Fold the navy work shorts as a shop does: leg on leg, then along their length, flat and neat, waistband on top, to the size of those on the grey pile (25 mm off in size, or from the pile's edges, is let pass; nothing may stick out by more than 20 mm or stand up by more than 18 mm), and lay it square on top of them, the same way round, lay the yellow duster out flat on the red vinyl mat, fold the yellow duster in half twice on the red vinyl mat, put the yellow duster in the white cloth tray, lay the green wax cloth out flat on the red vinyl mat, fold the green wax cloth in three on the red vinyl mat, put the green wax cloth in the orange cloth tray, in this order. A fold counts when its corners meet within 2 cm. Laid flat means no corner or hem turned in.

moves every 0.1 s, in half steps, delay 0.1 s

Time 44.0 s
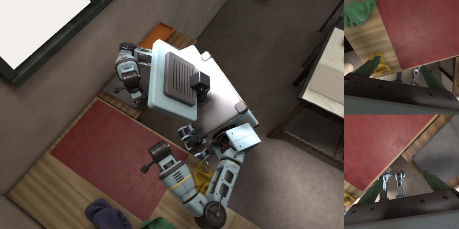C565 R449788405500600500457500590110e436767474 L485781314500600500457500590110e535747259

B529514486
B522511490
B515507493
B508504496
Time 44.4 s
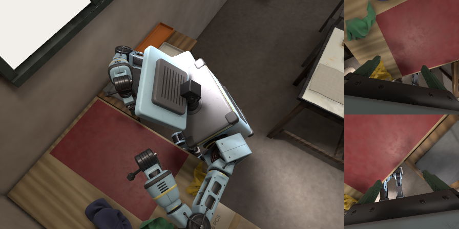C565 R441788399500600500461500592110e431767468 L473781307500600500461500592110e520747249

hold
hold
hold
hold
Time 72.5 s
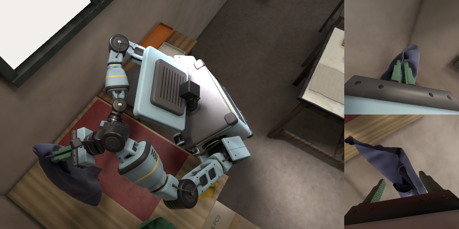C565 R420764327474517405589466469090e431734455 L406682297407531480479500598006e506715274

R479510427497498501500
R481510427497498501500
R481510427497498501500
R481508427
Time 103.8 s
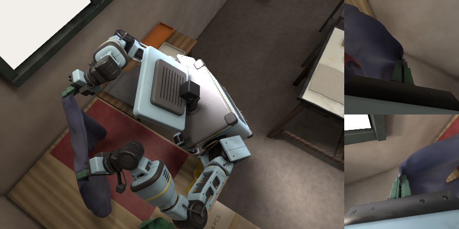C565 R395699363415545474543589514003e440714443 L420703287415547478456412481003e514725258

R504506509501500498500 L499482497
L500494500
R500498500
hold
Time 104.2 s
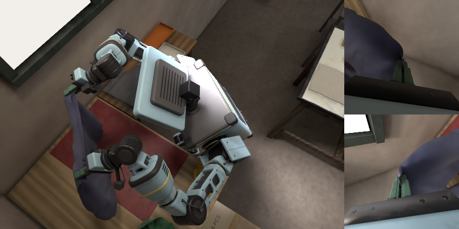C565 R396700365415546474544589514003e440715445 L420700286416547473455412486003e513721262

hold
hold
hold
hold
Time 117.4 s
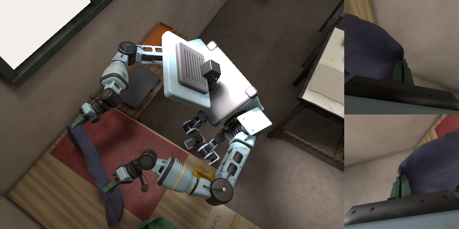C565 R389750352421535450529594519003e440745455 L432750282421535450471406481003e545748280

R548556529509500489500 L548554529508500486500
R545556530509500489500 L546556528507500488500
R545556530507500488500 L546556528507500488500
R547556531507500488500 L548558529506500490500
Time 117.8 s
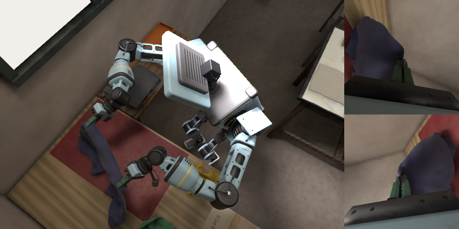C565 R399762358424544452537590524003e440748461 L443762289424544452462410477003e550751277

R548556529506500490500 L548556529506500490500
R548556529505500491500 L549556527507498492500
R547556531505500491500e500512521 L548556529507498492500
R547554531507500492500 L546556528505500491500e516512493
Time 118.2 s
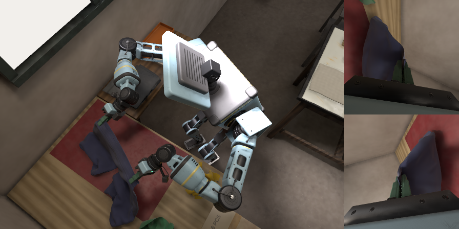C565 R410775365428552454544586527003e439752467 L454775296427552454456414472003e555756274

R548556529507500492500 L546554528505500491500
R548554529505500491500 L548552529505500491500
R548556529505502491500 L550556530506500490500
R548554529505502491500 L547554531505500491500
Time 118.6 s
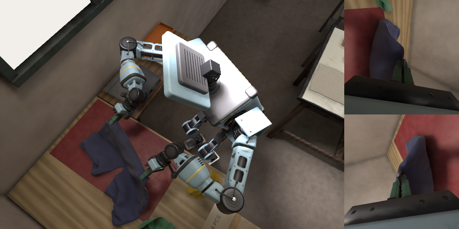C565 R420787372431558456549582531003e439755471 L464787302431557456451418469003e558759273

R548554529505500491500 L545552530505500491500
R536542525504500493500 L537542523504500493500
R527530517505500496500 L526530515503500495500
R516516509 L514516508
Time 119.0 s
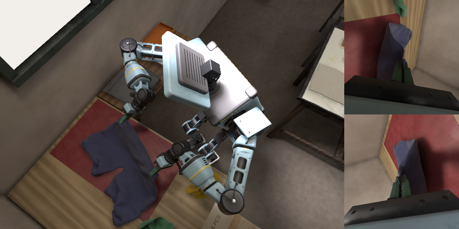C565 R430798378434563458553578533003e439760473 L474798308434563458447422467003e560764272

R503506502501500498500
hold
L500500500
R500498500 L500500500
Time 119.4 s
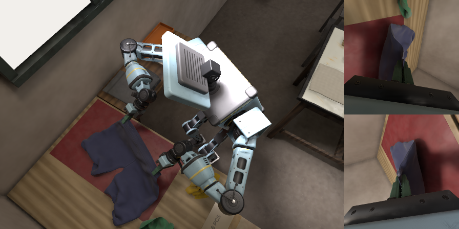C565 R432800379435564459554577534003e439761473 L476800309435564459446423466003e560765272

L500500500501500498500
hold
hold
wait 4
R498500499 L497500498 B499500500
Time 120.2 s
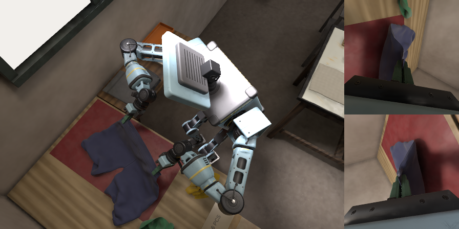C565 R432800379435564459554577534003e439761473 L475800309435564459445424466003e560765272

R495500497 L496500495 B497499501
R494500494 L494500494 B496498502
R493500496e500492496 L490500494 B494497502
R490500494500502500500 L486500492500502500500 B493497502
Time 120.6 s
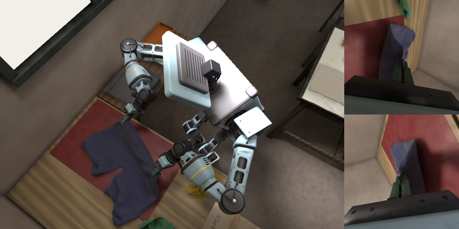C565 R432800379435564459554577534003e440761473 L476800309436565459445424466003e561765273

R489498491 L487498490 B492497503
R487498490 L484498487e500492500 B491496503
R485500489 L481500485 B490496503
R483500490500502500500 L480500487500502500500 B488495504
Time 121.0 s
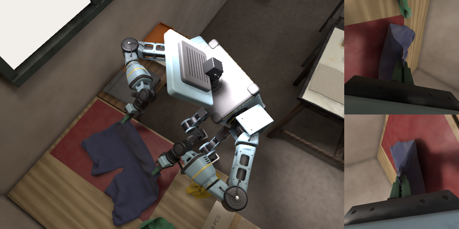C565 R432800379435564459554577534003e441760474 L475800309435564459445424466003e564764276

R482500488 L478500486 B487495504
R483498486500502500500 L478498483500502500500 B487495504
R480498487 L477500485 B487494505
R477500485500502500500 L474502481500502500500 B486494505
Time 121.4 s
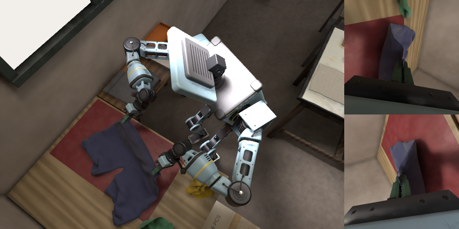C565 R432800379435564459554577534003e444760475 L475800309435564459445424466003e568764281

R478500486 L473500483500502500500 B485494505
R481500485500502500500 L473498483 B485494505
R479500484 L474498481500502500500 B485494505
R477500485500502500500 L472498480500504500500 B485494505
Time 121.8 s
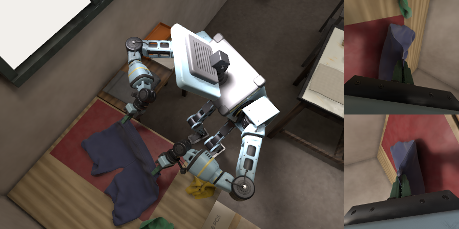C565 R432800379435564459554577534003e447760476 L475800309436565459445424465003e573765287

R477500485500502500500 L472500480 B485494505
R478500486500502500500 L476500482500502500500 B485494505
R478498486500502500500 L475500484e492494502 B485494505
R480498487500502500500 L475498484500502500500 B486494505
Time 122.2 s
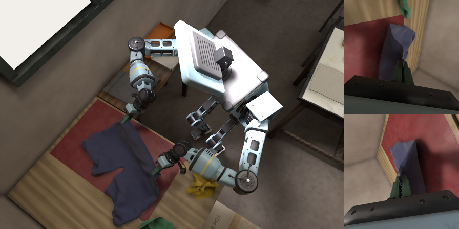C565 R432800379435564459554577534003e450761477 L475800309436565459445424466003e578765293

R482500488 L477498485 B487494504
R482502488500502500500 L478500483500502500500 B488495504
R482500488 L478500486 B489495504
R486498488500502500500 L483500486 B490496504
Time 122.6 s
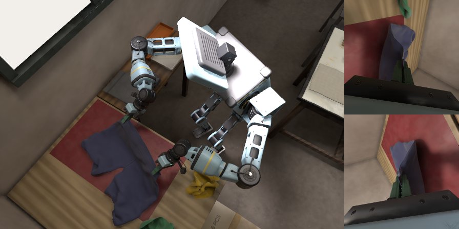C565 R432800379435564459554577534003e454761477 L475800309436565459445424466003e581764299

R487500490 L484500488500502500500 B490496503
R488500493e501494494 L485500489 B491496503
R490500494 L489500491 B493497502
R491498495 L491500492 B495498502
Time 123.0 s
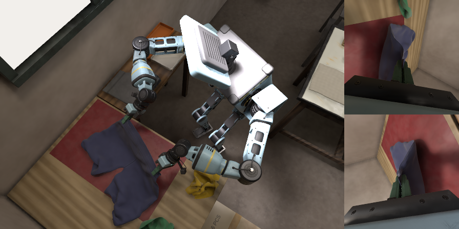C565 R432800379435564459554577534003e456761478 L475800309436565459445424466003e583764304

R492502493 L492502493 B496498502
R496500495500502500500 L494500494 B497499501
hold
hold
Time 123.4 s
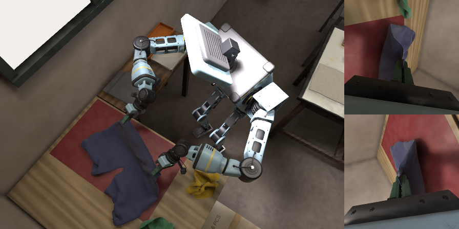C565 R432800379435564459554577534003e457760478 L475800309436565459445424466003e583764306

R498500499
hold
hold
hold
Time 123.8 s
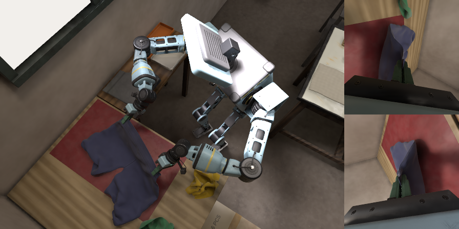C565 R431800379435564459554577534003e457761478 L475800309436565459445424466003e583764306

hold
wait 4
R509508505 L509512505
R518520512 L520528509
R529536518501500498500 L533542514501500498500
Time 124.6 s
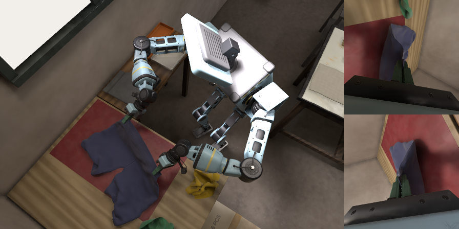C565 R433801380435564459554577534003e457761478 L476802310436564459445424466003e584765306

R536546522 L539552520
R539550524502500497500 L543556522501500498500
R540556527 L545556523504500497500
R542558528 L544550524
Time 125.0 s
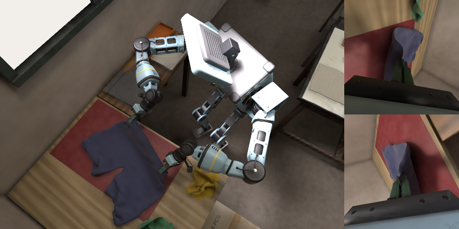C565 R441811385436565460555576534003e457766481 L485813314436565459445424465003e589770304

R542558528502500497500 L543546526502500497500
R539558524502498497500e502524508 L537540528
R539560524 L533536527500502496500
R537560523501496498500 L528532527498504495500
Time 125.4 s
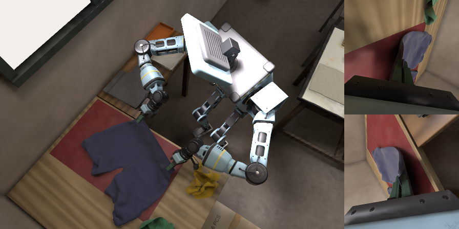C565 R450824390437566460556575536003e457772483 L494823320437567460443426464003e594775304

R537560523501494498500 L527528529497506494500e503504499
R535556520500494500500 L527522533495508493500
R531550518500494500500 L524516534493510492500
R519532511 L515502531488514489500
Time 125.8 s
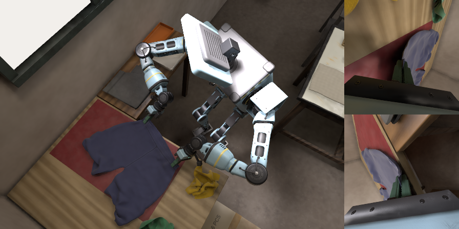C565 R457837395439567457555575538003e458780485 L500828327439569461438428470003e595777304

L502486529484520487500
L492470527483522486500
L485460531483524486500
L478454531480524487500
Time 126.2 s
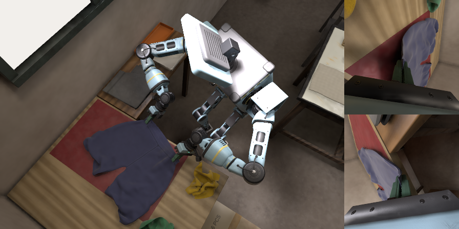C565 R459839396439567457555574538003e459782486 L500824333440570462428432488003e591774304

L475452532480522487500
L475458532482522488500e455458514
Re499494497 L477466533482522488500
L481476530480524487500
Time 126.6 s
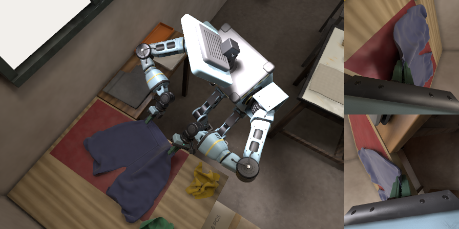C565 R459840396439567457555574538003e459782486 L494815340440571462421439511003e582766306

L482484529482524488500
L484488528482522488500
L484488528481522489500
L483488527479524488500
